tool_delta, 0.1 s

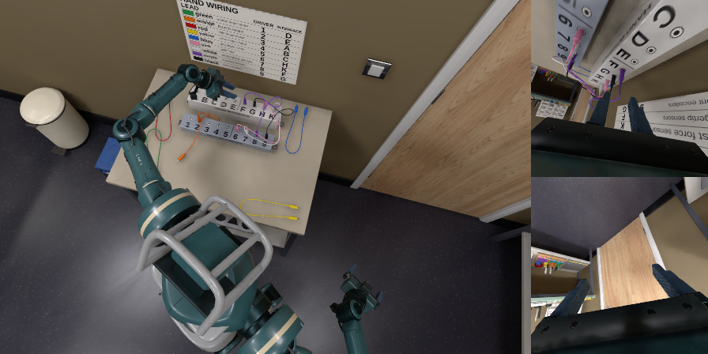R 387 1245 92, 52 71 48, -68 0 73, 110. L -96 1171 804, 70 71 13, -18 0 98, 32. Base. Camera 1344, 3 93 35, 100 -3 0

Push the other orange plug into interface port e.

R500500500 L507491489497506497500 B500500500
